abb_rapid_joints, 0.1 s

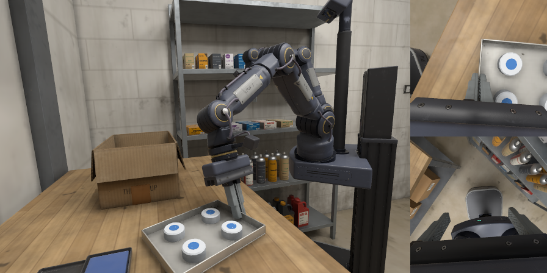R joints -49 29 -3 76 -12 90 48, 374 49 271, 0 0 -100, 0 -100 0, 110. L joints 59 34 -17 68 -19 61 -84, 175 737 18, -30 12 -94, 39 92 0, 3. Torso joints 503. Camera 3 1150 264, 51 -84 -16, -86 -51 -4
T_ROB_R: MoveAbsJ [-49.3,28.8,-2.7,76.1,-12.2,90.1,48.4], vmax, fine, tool0;
T_ROB_R: g_MoveTo 110.0;
T_ROB_L: MoveAbsJ [58.6,33.6,-16.5,67.8,-18.9,60.9,-84.2], vmax, fine, tool0;
T_ROB_L: g_MoveTo 2.6;
Set_torso [502.9];

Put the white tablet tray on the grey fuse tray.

T_ROB_R: MoveAbsJ [-49.3,28.7,-2.7,76.2,-12.2,90.0,48.4], vmax, fine, tool0;
T_ROB_L: MoveAbsJ [58.4,32.7,-16.5,67.7,-19.0,61.7,-84.4], vmax, fine, tool0;
T_ROB_L: g_MoveTo 0.0;
